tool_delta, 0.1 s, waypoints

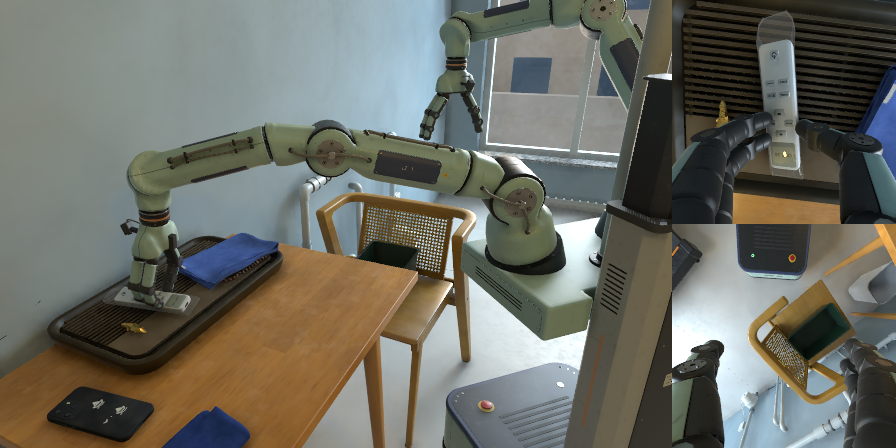R 340 357 1478, 0 100 0, -95 0 -30, 152, tips 0 -92 177, 15 90 178, -15 90 178. L -412 568 937, -13 99 3, 29 1 96, 29, tips 0 26 175, 15 -24 176, -15 -27 177. Camera 1384, -1 41 91, 100 4 0

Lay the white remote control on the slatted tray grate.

R500501500 L499499504500500500485t500495499i500502500m500505499
